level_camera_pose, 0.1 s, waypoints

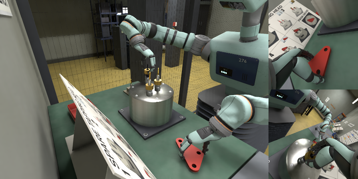R 53 216 629, 0 100 0, 63 0 -78, 23, tips 13 21 104, 18 58 105, 3 57 105. L 185 412 347, -1 100 3, 99 0 12, 64, tips 13 -3 105, 18 -79 106, 3 -80 106. Base. Camera 429, -1 44 90, 100 3 0
R513554407500600500563500422023t500500500i500500500m500500500 L546603337499600503599500512064t500500500i500500500m500500500 B500500500

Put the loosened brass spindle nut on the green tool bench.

R513550407500600500562500422010t500515496i499488497m500496499 L546603337499600503599500512048t502467495i500522500m500511500
